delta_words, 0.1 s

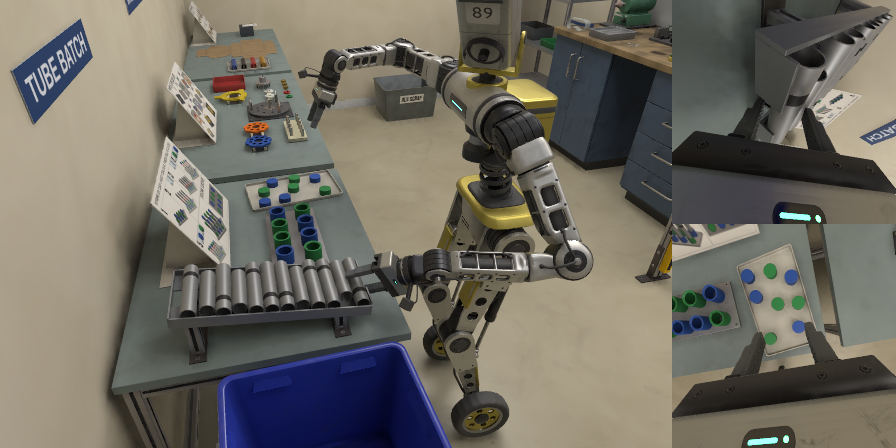R -103 598 1527, -41 91 -9, -20 0 98, 56. L 20 772 896, -87 42 25, -46 -88 -10, 53. Base. Camera 1665, -2 55 83, 100 4 0

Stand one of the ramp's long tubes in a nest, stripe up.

R right 0 L left 1 down 1 away 1 tipaway 0 close 39 B500500500
